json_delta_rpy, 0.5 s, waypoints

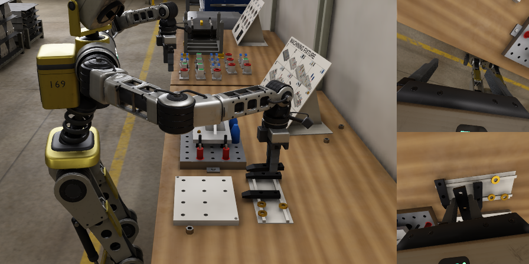R 503 -387 85, 0 0 -100, -9 -100 0, 25. L 322 321 181, 0 0 -100, 0 -100 0, 110. Base. Camera 58 -1453 690, 20 89 -41, 98 -21 2

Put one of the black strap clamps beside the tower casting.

{"right": {"position": {"x": -10.0, "y": 72.1, "z": 79.6}, "rotation": {"roll": -0.2, "pitch": 0.1, "yaw": 13.1}, "grip": 0.00}, "left": {"position": {"x": -0.1, "y": 0.1, "z": 0.3}}, "base": {"forward": 0.1, "left": 0.0, "turn_left": 0.0}}
